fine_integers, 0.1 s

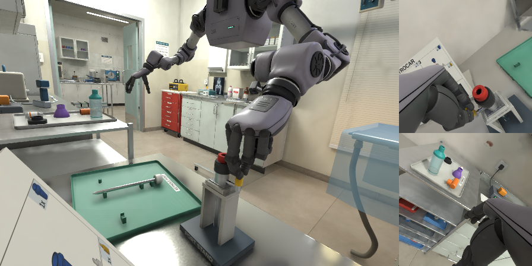R 344 -388 240, 0 0 -100, 100 0 0, 96, tips 15 -12 123, 26 105 124, 5 106 125, -16 106 122, -40 102 103. L 479 553 178, 6 0 -100, -100 -7 -6, 1, tips 13 -35 124, 20 -46 124, 5 -55 125, -12 -42 59, -28 -40 53. Base. Camera 735 779 327, -57 -78 -26, -82 57 7
34411,-38832,23984,22213,22215,1,9600,1502,-1195,12310,2592,10541,12444,500,10617,12530,-1610,10617,12175,-3972,10201,10319,47889,55303,17780,-22602,21151,-706,135,1294,-3452,12436,2032,-4627,12425,500,-5548,12532,-1166,-4226,5857,-2757,-3954,5312,0,0,0

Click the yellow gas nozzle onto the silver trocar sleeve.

34402,-38837,23978,22213,22213,-1,9600,1500,-1194,12310,2591,10539,12445,500,10616,12531,-1610,10615,12175,-3972,10200,10320,47892,55298,17763,-22599,21150,-709,1302,1392,-2902,12434,2131,-5708,12617,500,-6291,12532,-1161,-4177,6052,-2716,-3880,5374,2,0,-1
